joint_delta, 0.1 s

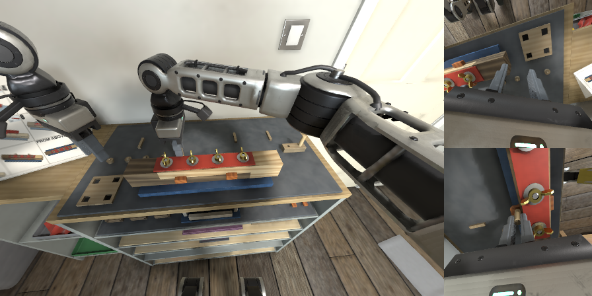R joints 90 -9 -86 69 89 -92 -17, 424 124 111, 0 3 -100, -100 -8 0, 11. L joints 113 72 -101 119 102 -96 -157, 362 300 166, 0 0 -100, 41 91 0, 40. Torso joints 405. Base. Head 0 45. Camera 121 0 421, 71 0 -71, 0 -100 0

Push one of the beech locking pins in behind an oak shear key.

R497502500504498505496513 B500500500
